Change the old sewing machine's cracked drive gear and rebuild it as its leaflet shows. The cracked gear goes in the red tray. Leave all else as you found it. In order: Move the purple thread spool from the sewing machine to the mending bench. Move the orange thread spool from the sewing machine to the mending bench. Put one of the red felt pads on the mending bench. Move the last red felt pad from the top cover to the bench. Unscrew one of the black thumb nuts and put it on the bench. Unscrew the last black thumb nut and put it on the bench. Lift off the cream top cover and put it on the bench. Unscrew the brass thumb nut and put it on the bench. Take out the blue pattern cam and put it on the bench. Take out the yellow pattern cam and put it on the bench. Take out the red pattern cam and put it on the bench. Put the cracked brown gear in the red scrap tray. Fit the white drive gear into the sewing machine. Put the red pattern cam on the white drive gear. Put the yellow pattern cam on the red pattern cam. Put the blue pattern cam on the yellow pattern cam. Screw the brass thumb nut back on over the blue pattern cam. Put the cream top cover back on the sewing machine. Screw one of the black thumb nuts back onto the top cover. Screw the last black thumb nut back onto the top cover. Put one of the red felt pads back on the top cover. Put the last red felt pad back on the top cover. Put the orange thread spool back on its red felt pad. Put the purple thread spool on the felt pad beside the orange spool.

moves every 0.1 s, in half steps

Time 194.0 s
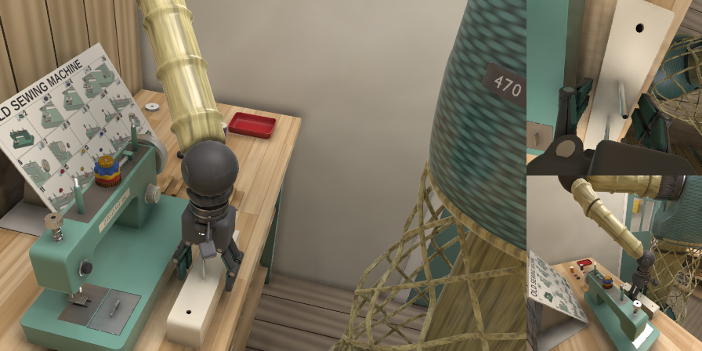C535 R490660398500600500598500478078e456524482

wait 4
R500498500
hold
hold
hold
R501482498
R501464498e509482521
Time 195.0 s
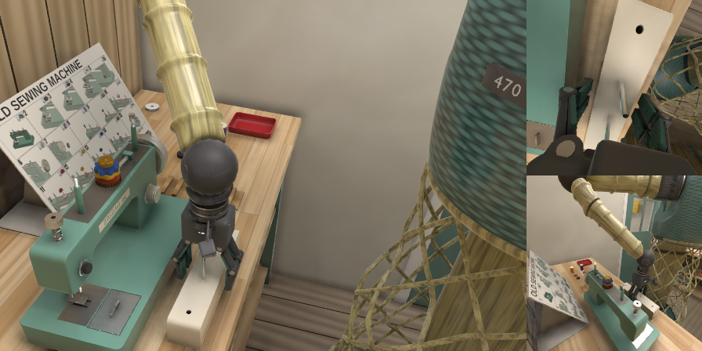C535 R490659398500600500598500478078e456523483

R501450498
R500442500
R500432500
R500428500
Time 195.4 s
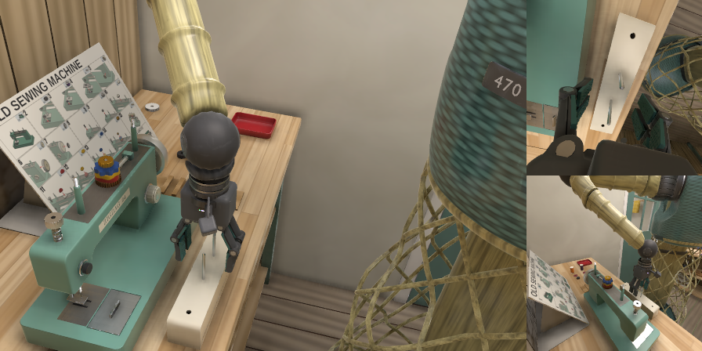C535 R490646398500600500598500478078e459516489

R498426499
R498426499500500500503e525466536
R490426504
R477426510500500500492
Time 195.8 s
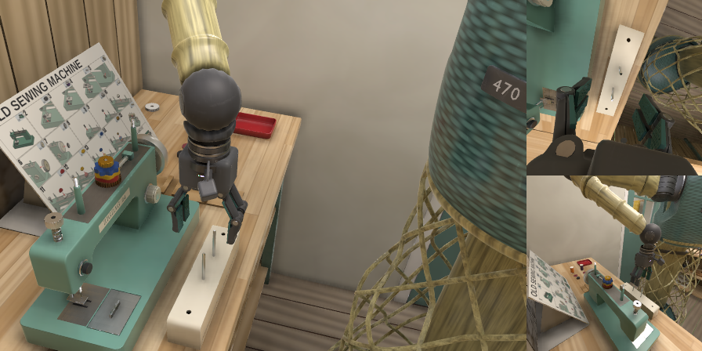C535 R488630398500600499598500478081e465508498

R462428515
R451430521503500499485
R443426525
R440424526502500501496
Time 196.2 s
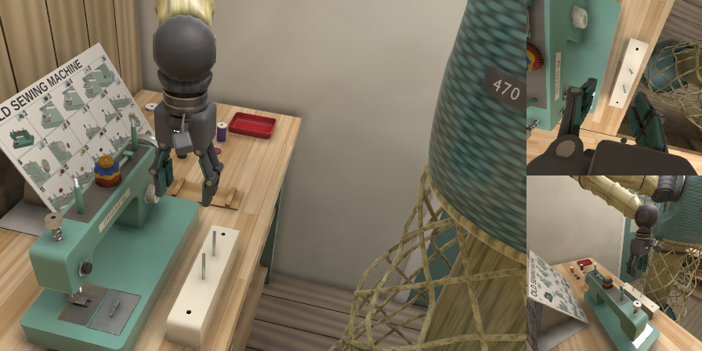C535 R478613403500600500598500478066e476502510

R440428526
R440436526
R438452527
R432470531502500501496
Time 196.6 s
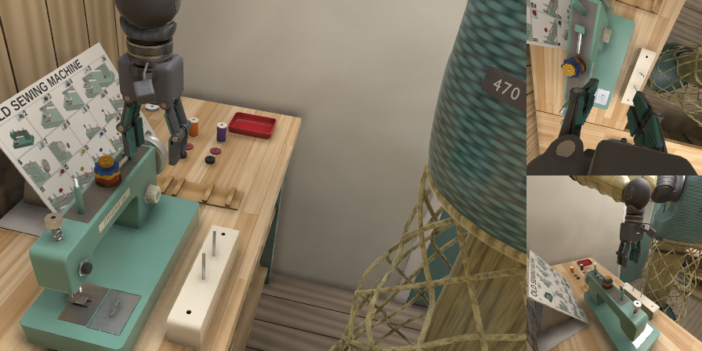C535 R465599408500600499598500478061e486502520

R431488533
R436496533
R443500529500500500500
R451502526
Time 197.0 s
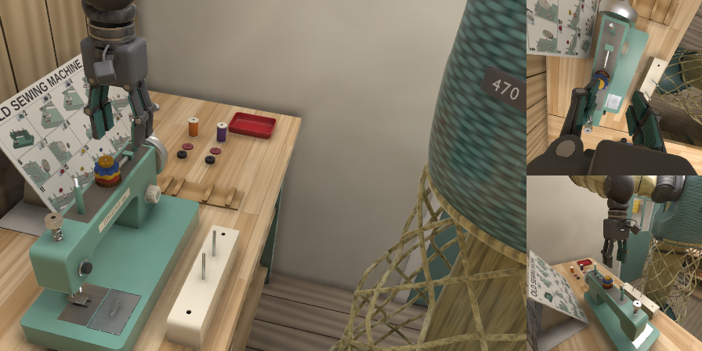C535 R451598416500600499598500478057e490504524

R462502519
R473500513502500501503
R486500507
R497500501499500502496
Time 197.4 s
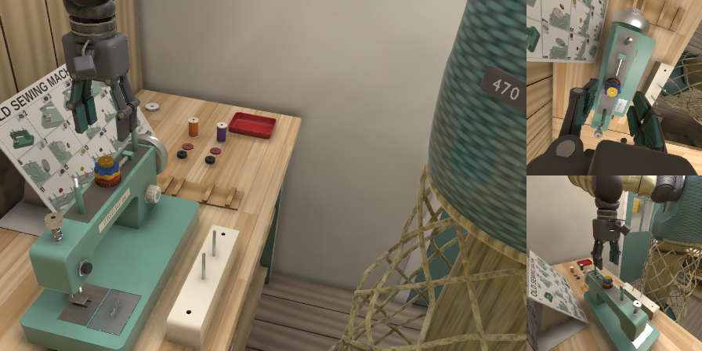C535 R444598419501600500598499479060e490505524

hold
hold
hold
hold
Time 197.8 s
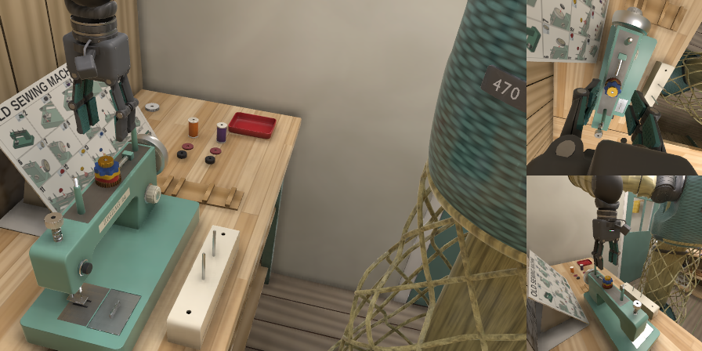C535 R444598419500600499598500479055e491505525

R499500497502516501500
R499500497502532501500
R499500497500536500500
R501502498500534500500
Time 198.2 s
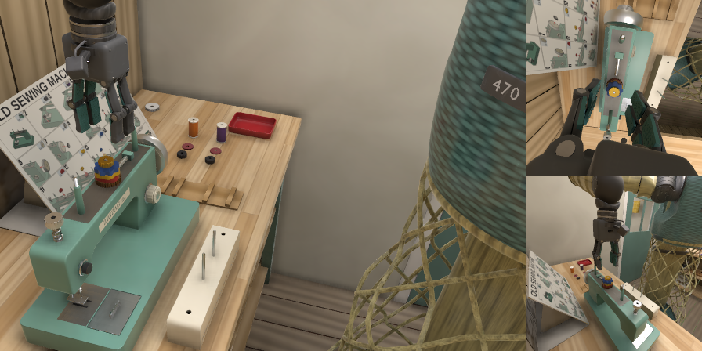C535 R444599419500600500592500460055e490504524

R501502496500534500500e498506499
R500500496500536500503
R500500496500536500500
R500500496500536500495
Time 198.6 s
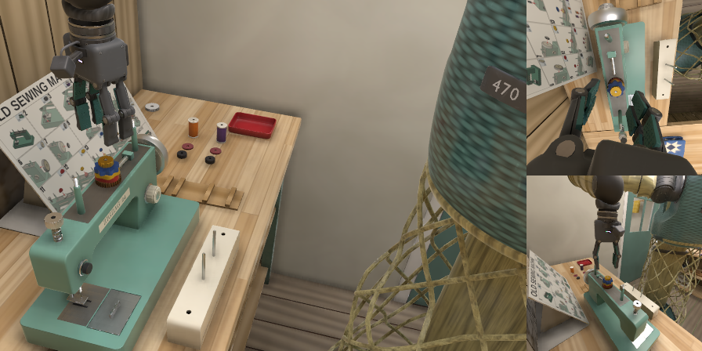C535 R444599418500600500578500437058e489505524

R500500496500536500500
R500500496500536500500
R500502496500536500500
R499502497500534500500
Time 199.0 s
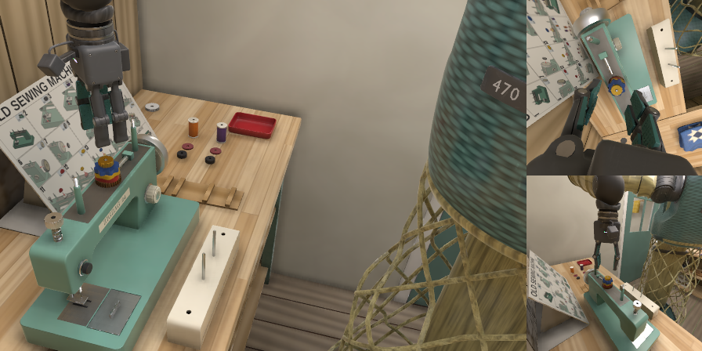C535 R444599417500600500557500418053e488504523

R501500498500534500500
R501500498500536500500
R500500496500536500503
R500500496500534500500
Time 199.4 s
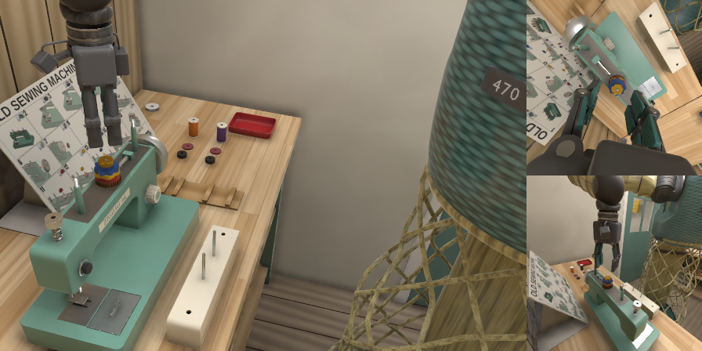C535 R443600417500600500533500405054e488504522

R499500497500534500496
R501502498500536500500
R501502496500536500500
R501502496500534500500
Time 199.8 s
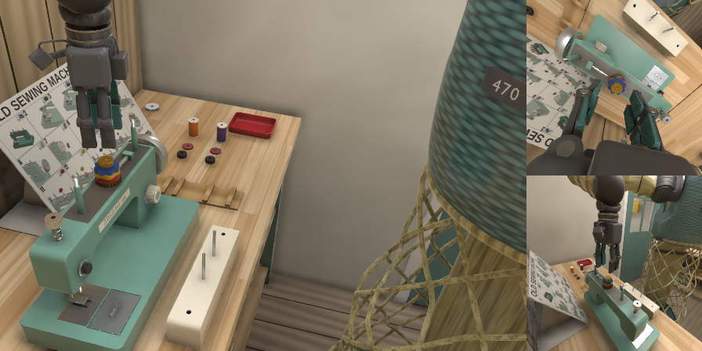C535 R443600417500600500506500400050e487503522

R501502498500536500500
R499500497500536500500
R499500497500536500503
R501500498500534500500
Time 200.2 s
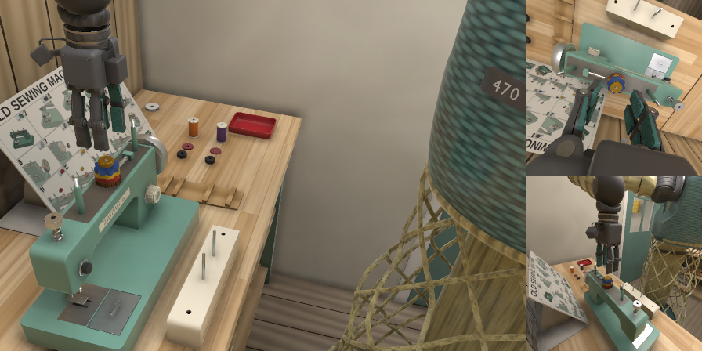C535 R443600416500600500478500402053e487503521

R501500498502534501496
R501500498502536501494
R501500496500536500500
R501500498500536500500e501508503
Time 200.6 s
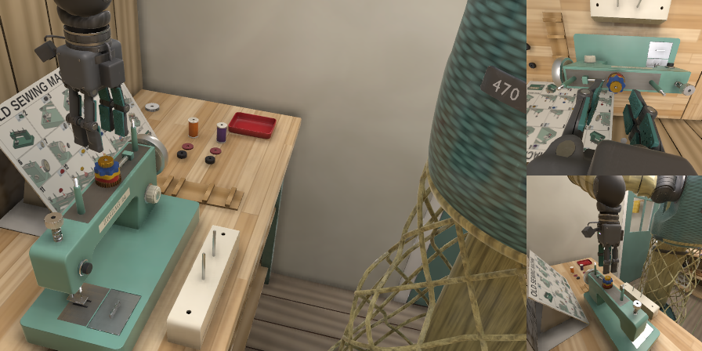C535 R443601416500600500452500412047e486503521

R501500498500534500500
R501502498500534500500
R501502498500536500500
R501502498500536500503
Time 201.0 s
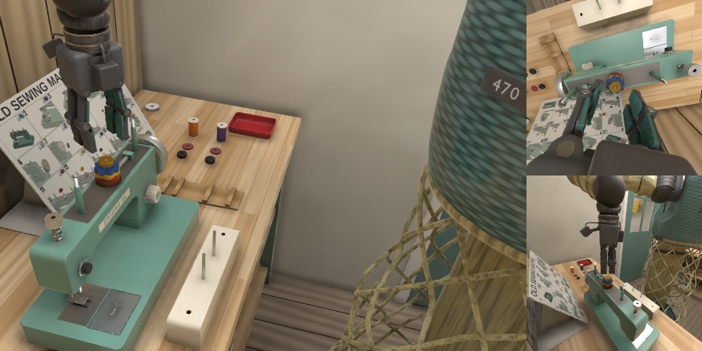C535 R443601416500600500430500428047e486504521

R503500499500536500500
R502500501500536500495
R500500500500534500500
R501500498500534500500
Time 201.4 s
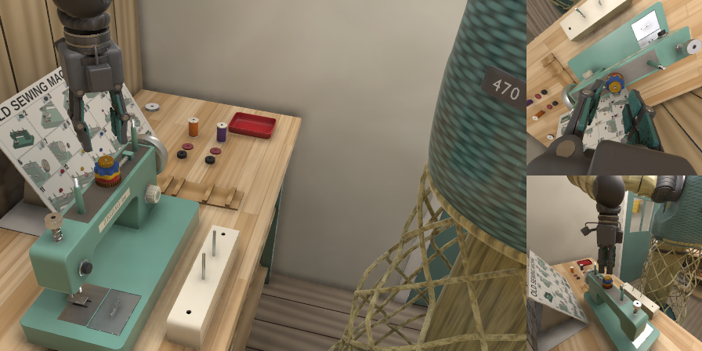C535 R443601416500600500413500450045e486504521

R501500496500534500500
R501502496500536500500
R501502498500536500500
R502502501500536500497
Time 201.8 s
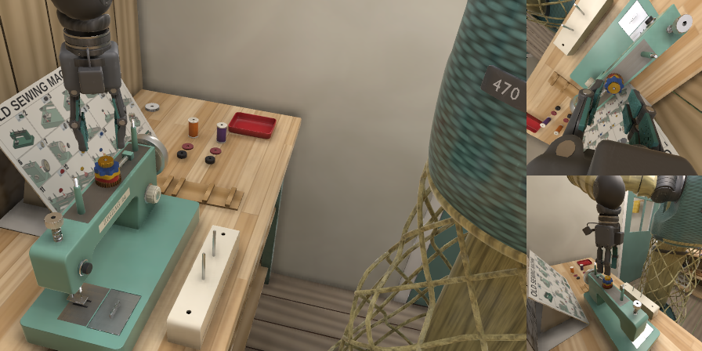C535 R443602416500600500403500476045e486504521

R502500501502534501500
R503500499502532501500
R501500498500520500500
R501500498
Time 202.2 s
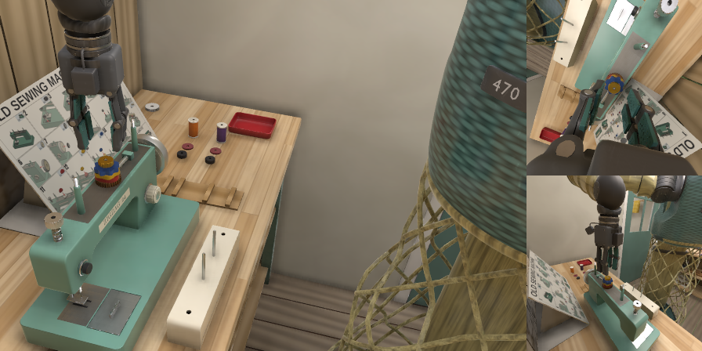C535 R443602416500600500400500498042e486504521

hold
hold
R503514499500500500497
R503530499500500500493
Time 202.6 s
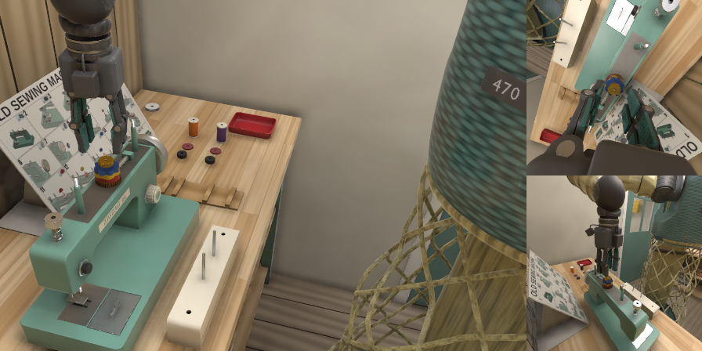C535 R443605416500600500400500498035e485504520

R503534499
R501528496
R503516497
R503504499
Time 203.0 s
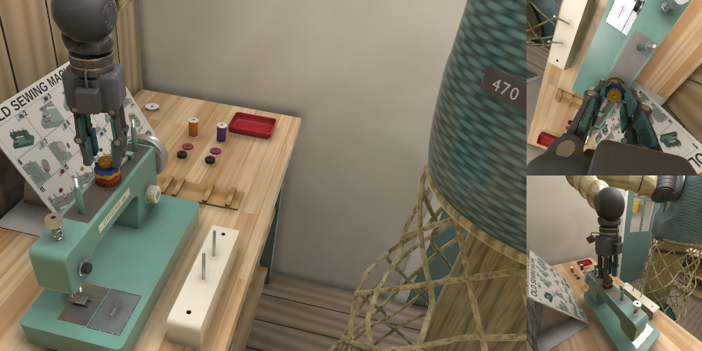C535 R444610416501600500400501498035e483504518

hold
hold
R499506497
R500512496
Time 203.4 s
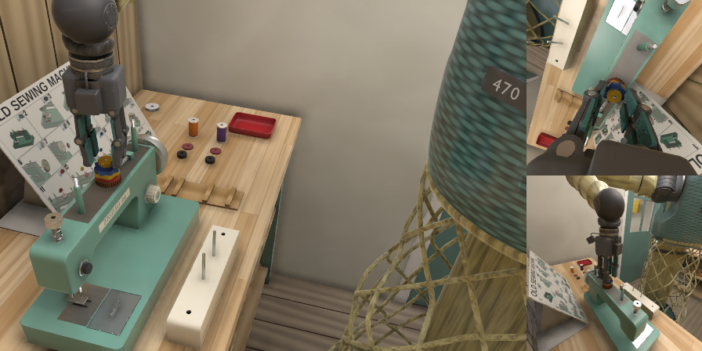C535 R443611415500600500400500498035e483504518

R501512496
R503510499499500502500
hold
hold
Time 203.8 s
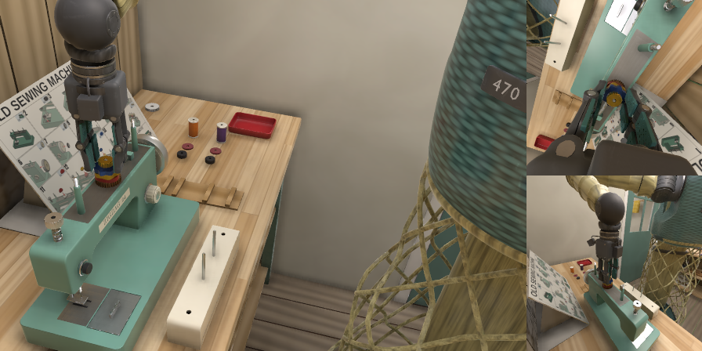C535 R444613415500600500400500498035e482504517

hold
R501500498500500500477
hold
hold
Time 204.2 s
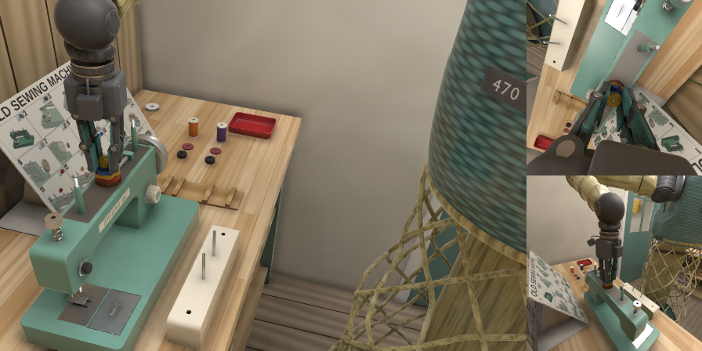C535 R443613415500600500400500498022e482504517

hold
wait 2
R501500498500458500500e498504499
R501498498502416501500
R501498498502404501500
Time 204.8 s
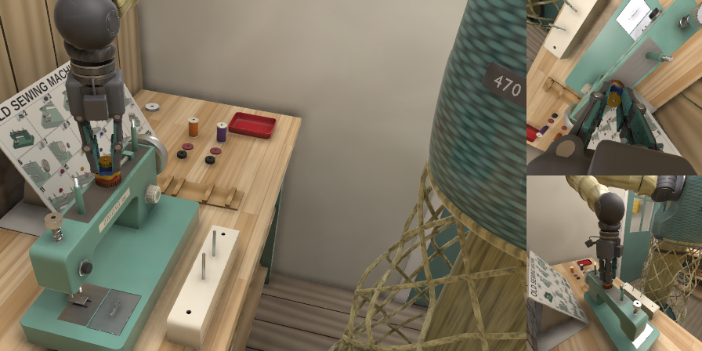C535 R444613415500600500405500467021e482504517

R503498499500402500500
R501498498500402500500
R501498498500400500500
R501498498500402500500e498500499
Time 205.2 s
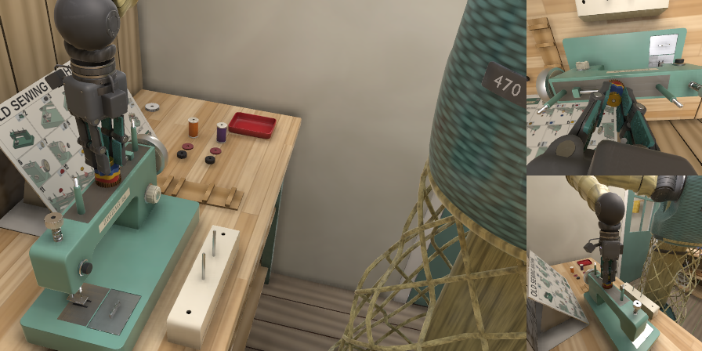C535 R444613415500600500454500411021e482503517

R501498498500402500500
R501498498500402500500
R501498498502402501500
R501498498502402501500
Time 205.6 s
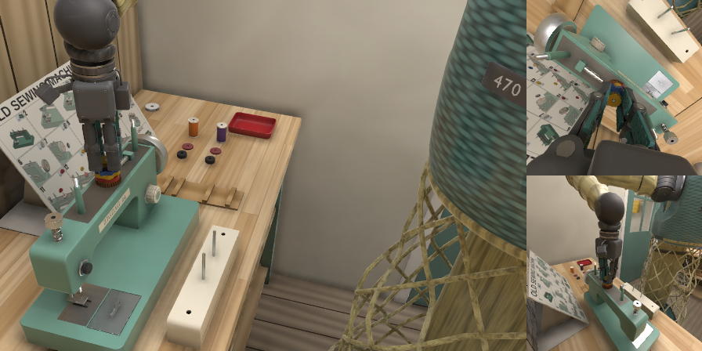C535 R444613415500600500526500404021e482502517

R501498496500402500500
R501498496500402500500e500500500
R501498496500400500500
R501498498500402500500
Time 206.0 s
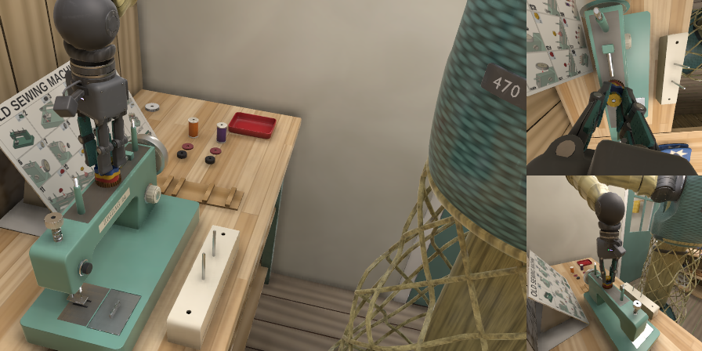C535 R444613415500600500586500448021e481502516

R501498496500402500500
R501498496500402500500
R501498496500402500500
R501498496500402500500
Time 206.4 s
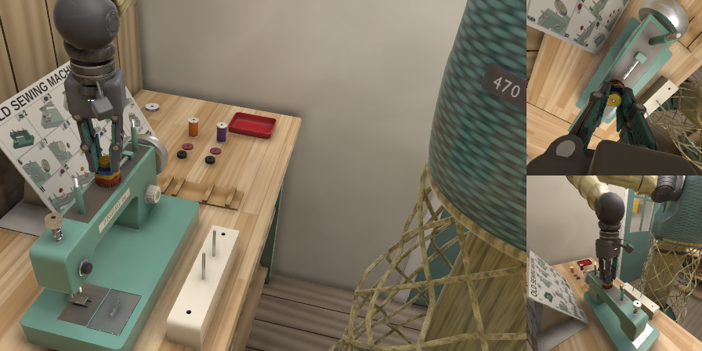C535 R443613415500600500598500521021e481500516

R501498496500402500500e500500500
R501498496500402500500
R501498496500402500500
R503498497500402500500
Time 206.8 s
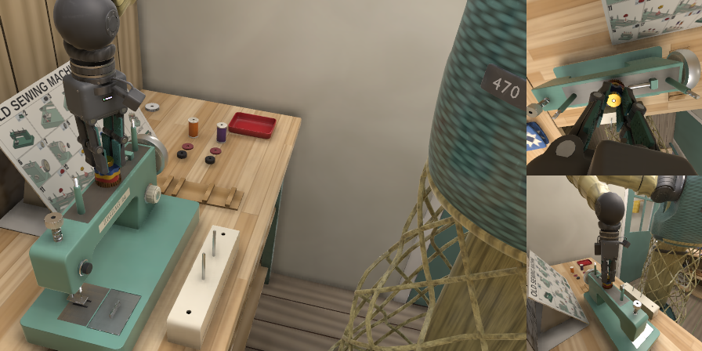C535 R443612415500600500557500582021e481499515

R503498497500402500500
R503498497500402500500
R503498497500402500500e498498499
R503498497500402500500
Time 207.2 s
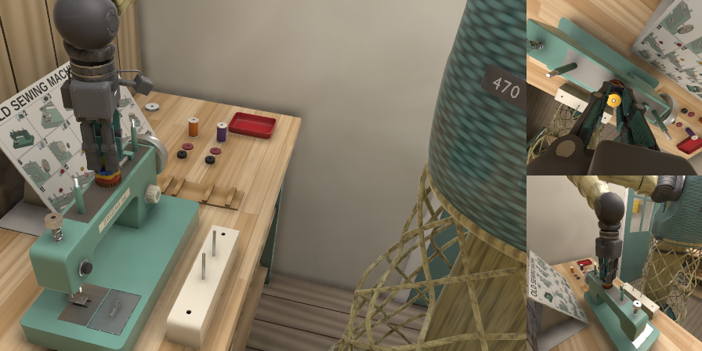C535 R443612415500600500485500599021e481498515

R503498497500402500500
R503498497500402500500
R501498496500428500500
R501498496500470500500
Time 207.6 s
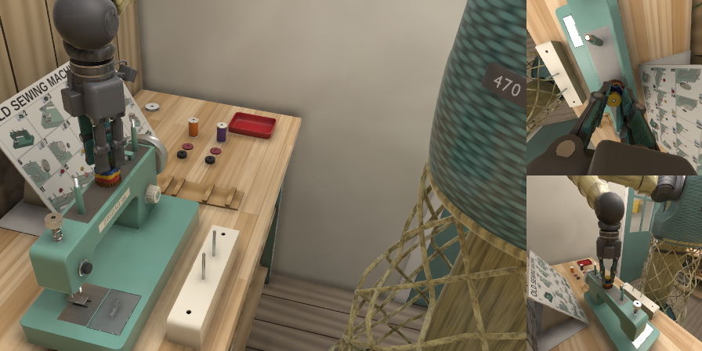C535 R443612415500600500427500568021e480496514

hold
hold
R503498499500500500514
hold
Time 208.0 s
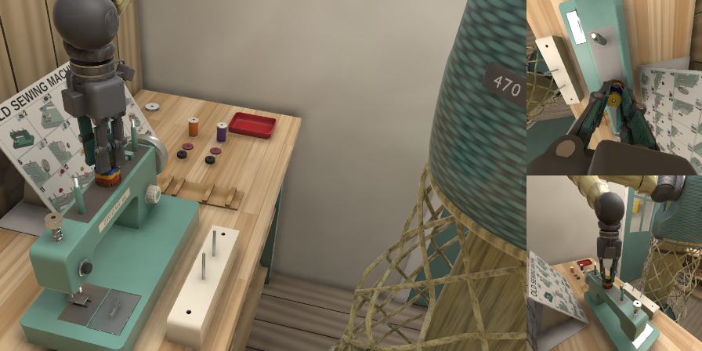C535 R443612415500600500424500566022e480496514

hold
R501500498
R501500498500510500500
R501500498500546500500e503508503
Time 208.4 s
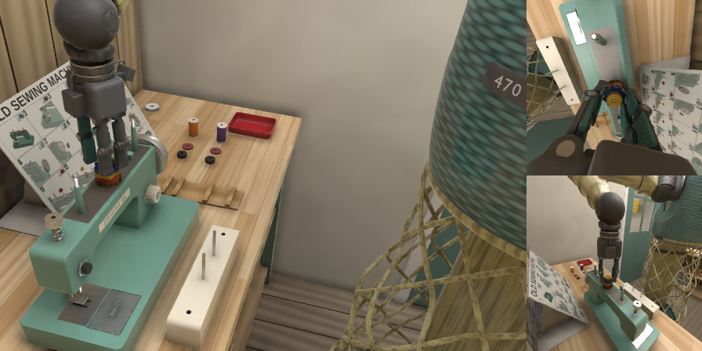C535 R444612415500600500427500568035e480496514

R500498500500582500500
R500498500500596500500
R501498498500598500500
R501500498500598500500e500508504
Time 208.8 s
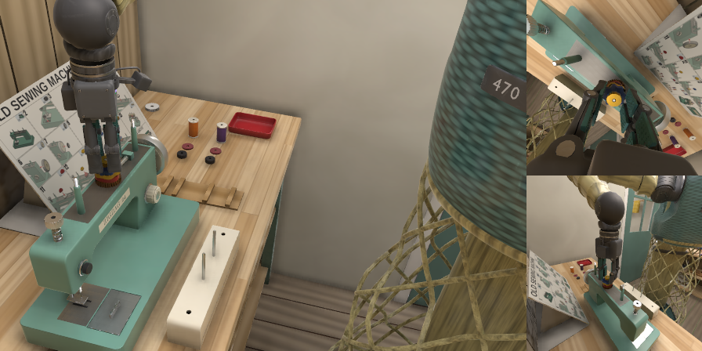C535 R444612415500600500486500599035e481498515

R501500498500598500500
R502500501500598500500
R500500500500598500500
R501498498500598500500
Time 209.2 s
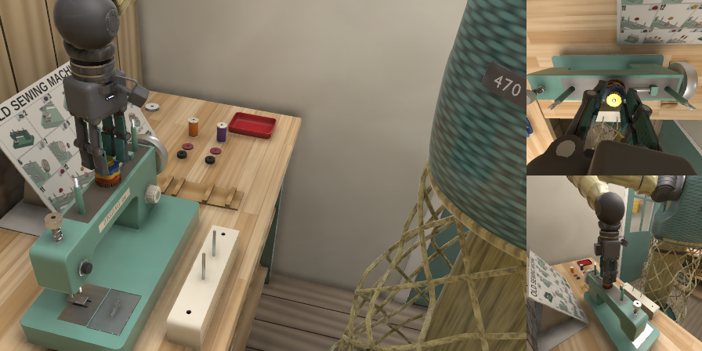C535 R443612415500600500557500582035e481499515

R501498498500598500500e503510503
R503500499500598500500
R502500501500598500500
R501500498500598500500
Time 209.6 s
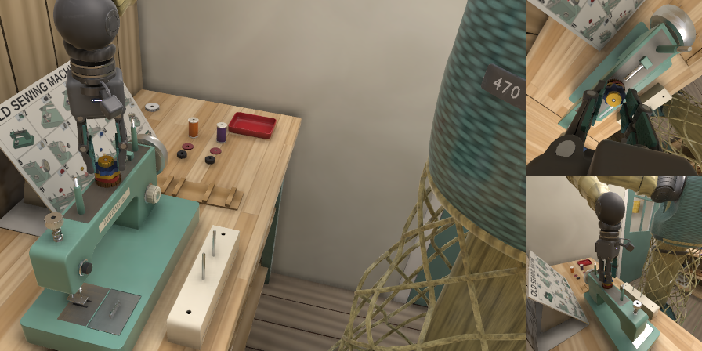C535 R444612415500600500598500520035e481500516

R501500498500596500500
R501498498500596500500
R500498500500598500500e502510505
R500500500500598500500
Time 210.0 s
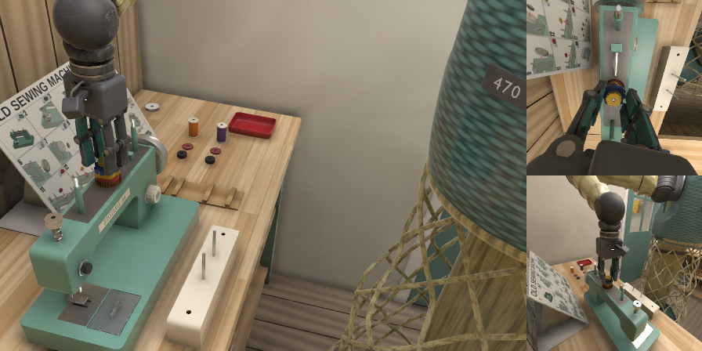C535 R443612415500600500585500448035e481501516

R501502498500598500500
R501500498499598502500
R501498498500598500500
R503498499500598500500
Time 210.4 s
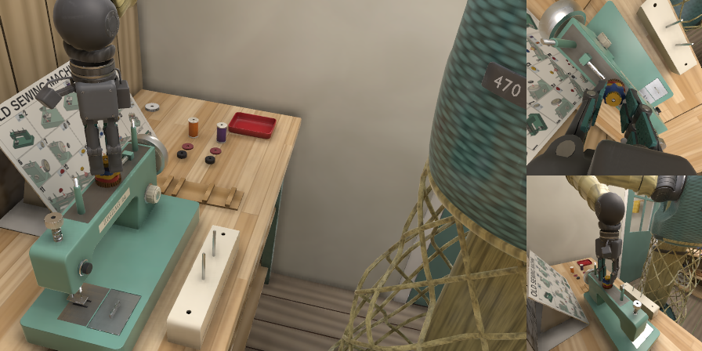C535 R443613415500600500526500403035e481502516

R502500501500598500500
R500500500500598500500e503510503
R501500498500598500500
R503500499500596500500
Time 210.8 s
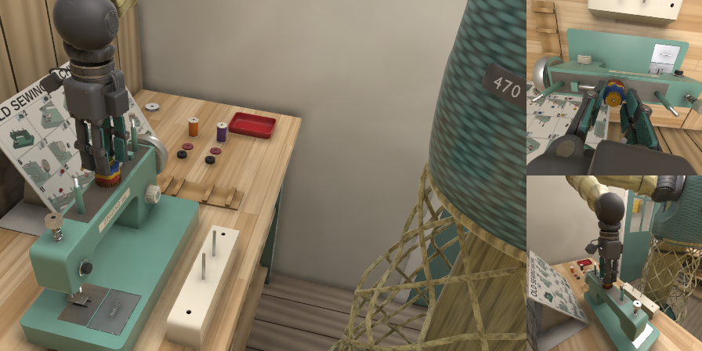C535 R443613415500600500452500412035e482504517

R501498498500596500500
R501498498500598500500
R501498498500598500500
R501500498500596500500
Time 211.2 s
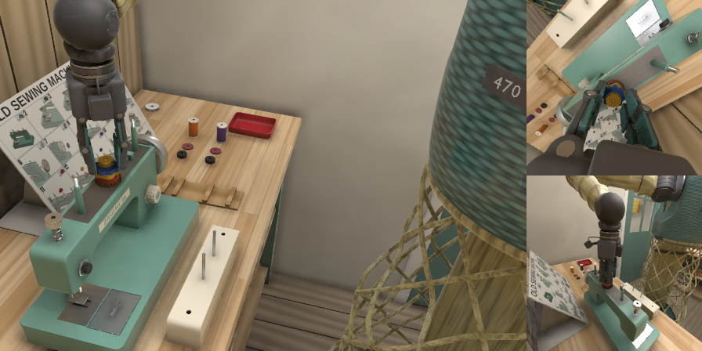C535 R443613415500600500405500468035e482504517

R501500498500568500500
R501498498500528500500
R503498499
hold
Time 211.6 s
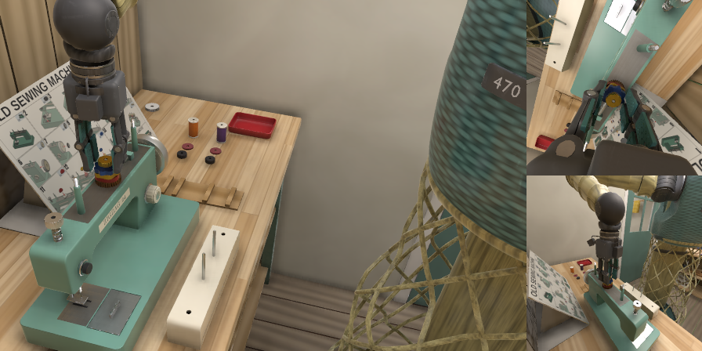C535 R444613415500600500400500499035e482504517

hold
hold
R500498500500500500477
hold
R500498500
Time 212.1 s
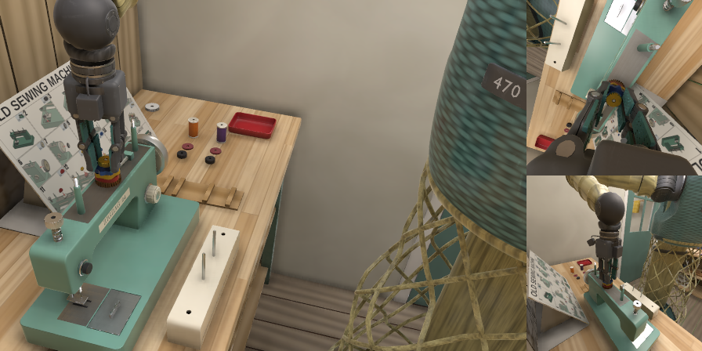C535 R443612415500600500400500499022e482504517

hold
hold
hold
R501494498
R501492498502492501500
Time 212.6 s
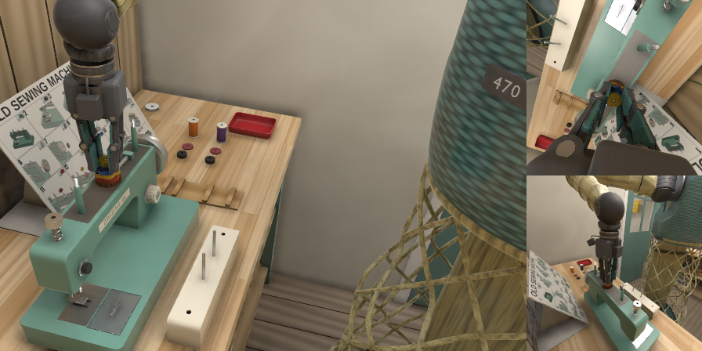C535 R443612415500600500400500498021e482504517

R501490498502458501500e501504503
R501490498500420500500
R501490498500404500500
R501490498500402500500
